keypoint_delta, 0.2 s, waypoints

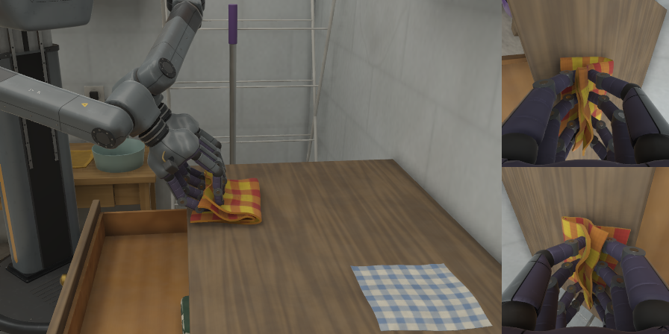R -71 488 1033, 62 78 10, -77 63 -8, 1, tips 22 -5 176, 22 15 175, -22 8 177, -22 -11 176. L -80 489 1140, 63 78 6, 78 -63 5, 0, tips 22 11 176, 22 -9 177, -22 -9 177, -22 12 176. Camera 1314, 1 38 93, 100 -1 0

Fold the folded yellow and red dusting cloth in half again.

R498504500496504500503498500t500532478i500455471m500450463r500548467 L498505501497503499504498499t500466479i500550463m500551463r500450465
